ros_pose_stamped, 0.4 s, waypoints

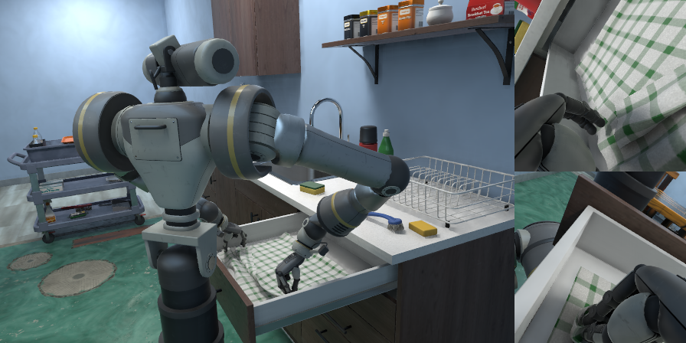R 259 -191 803, -14 -10 -98, -57 82 0, 0, tips 12 30 105, 20 39 104, 5 38 105, -8 36 47, -18 35 43. L 515 105 794, 16 16 -97, -80 61 -3, 60, tips 13 -5 105, 20 -77 106, 5 -77 106, -9 -34 55, -18 -33 49. Camera -672 -493 1425, 90 37 -25, 36 -93 -6
right_pose: {position: {x: 0.2588, y: -0.1907, z: 0.8027}, orientation: {x: 0.296, y: -0.951, z: 0.026, w: 0.084}}
right_gripper: {position: 0.0000}
right_thumb: {thumb_x: 0.0124, thumb_y: 0.0298, thumb_z: 0.1053}
right_index: {index_x: 0.0200, index_y: 0.0386, index_z: 0.1044}
right_middle: {middle_x: 0.0053, middle_y: 0.0375, middle_z: 0.1050}
right_ring: {ring_x: -0.0081, ring_y: 0.0358, ring_z: 0.0467}
right_little: {little_x: -0.0182, little_y: 0.0350, little_z: 0.0427}
left_pose: {position: {x: 0.5154, y: 0.1045, z: 0.7936}, orientation: {x: -0.443, y: 0.889, z: 0.036, w: 0.108}}
left_gripper: {position: 0.0600}
left_thumb: {thumb_x: 0.0125, thumb_y: -0.0048, thumb_z: 0.1052}
left_index: {index_x: 0.0198, index_y: -0.0774, index_z: 0.1058}
left_middle: {middle_x: 0.0053, middle_y: -0.0772, middle_z: 0.1055}
left_ring: {ring_x: -0.0086, ring_y: -0.0341, ring_z: 0.0551}
left_little: {little_x: -0.0176, little_y: -0.0327, little_z: 0.0494}

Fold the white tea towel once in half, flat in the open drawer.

right_pose: {position: {x: 0.2588, y: -0.1906, z: 0.8028}, orientation: {x: 0.297, y: -0.951, z: 0.026, w: 0.084}}
right_thumb: {thumb_x: 0.0154, thumb_y: 0.0577, thumb_z: 0.0933}
right_index: {index_x: 0.0152, index_y: 0.0272, index_z: 0.0990}
right_middle: {middle_x: 0.0031, middle_y: 0.0265, middle_z: 0.0978}
right_ring: {ring_x: -0.0082, ring_y: 0.0356, ring_z: 0.0468}
right_little: {little_x: -0.0178, little_y: 0.0346, little_z: 0.0430}
left_pose: {position: {x: 0.5160, y: 0.1051, z: 0.7787}, orientation: {x: -0.443, y: 0.889, z: 0.035, w: 0.109}}
left_gripper: {position: 0.0662}
left_thumb: {thumb_x: 0.0126, thumb_y: -0.0004, thumb_z: 0.1044}
left_index: {index_x: 0.0195, index_y: -0.0785, index_z: 0.1051}
left_middle: {middle_x: 0.0053, middle_y: -0.0790, middle_z: 0.1055}
left_ring: {ring_x: -0.0089, ring_y: -0.0341, ring_z: 0.0557}
left_little: {little_x: -0.0173, little_y: -0.0327, little_z: 0.0496}
